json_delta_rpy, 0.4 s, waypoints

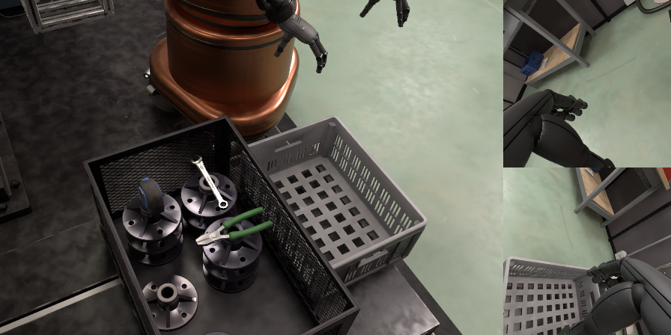R 266 -335 613, 0 0 -100, 100 0 0, 81, tips 13 -10 103, 18 89 104, 3 89 105, -11 90 102. L 425 -61 587, 0 0 -100, -100 0 0, 81, tips 13 10 103, 18 -89 104, 3 -89 105, -11 -90 102. Camera 379 -1240 1311, -13 62 -77, 96 29 7

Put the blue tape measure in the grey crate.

{"right": {"position": {"x": -0.1, "y": 1.4, "z": -9.1}, "rotation": {"roll": -0.1, "pitch": 0.1, "yaw": 0.0}}, "left": {"position": {"x": 0.6, "y": 0.5, "z": -9.5}}}
